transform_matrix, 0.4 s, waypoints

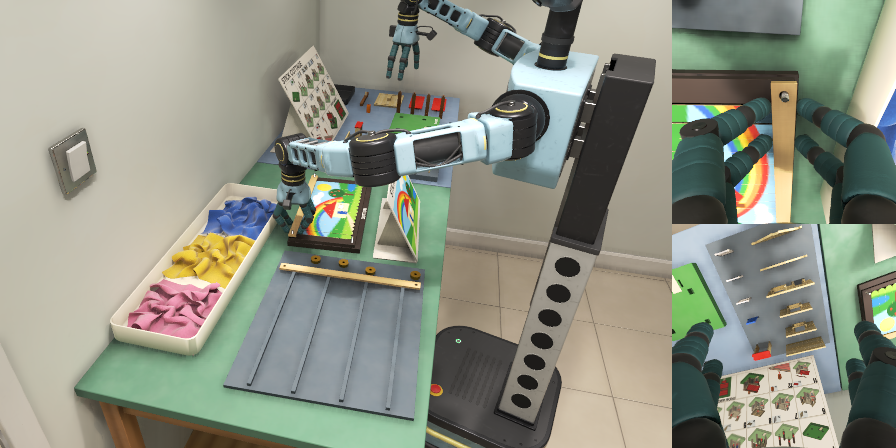R 495 -253 321, 0 0 -100, 0 100 0, 112, tips 19 -66 131, 19 66 131, -19 66 131, -19 -66 131. L 547 292 42, 0 -2 -100, 94 35 -1, 20, tips 19 18 131, 19 -18 131, -19 -18 131, -19 18 131. Base. Camera -69 1231 798, 39 -74 -56, -88 -48 2
right matrix: -1.000 0.001 -0.002 0.495 0.001 1.000 0.000 -0.253 0.002 0.000 -1.000 0.321; gripper: 0.112; thumb: 0.019 -0.066 0.131; index: 0.019 0.066 0.131; middle: -0.019 0.066 0.131; ring: -0.019 -0.066 0.131
left matrix: -0.347 0.938 0.000 0.547 0.938 0.347 -0.016 0.292 -0.015 -0.005 -1.000 0.042; gripper: 0.020; thumb: 0.019 0.018 0.131; index: 0.019 -0.018 0.131; middle: -0.019 -0.018 0.131; ring: -0.019 0.018 0.131
base: 0.000 0.000 0.000

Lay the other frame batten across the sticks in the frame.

right matrix: -1.000 0.000 -0.002 0.495 0.000 1.000 0.000 -0.253 0.002 0.000 -1.000 0.321
left matrix: -0.347 0.938 0.001 0.547 0.938 0.347 -0.017 0.292 -0.016 -0.005 -1.000 0.046; gripper: 0.024; thumb: 0.019 0.021 0.131; index: 0.019 -0.020 0.131; middle: -0.019 -0.020 0.131; ring: -0.019 0.021 0.131
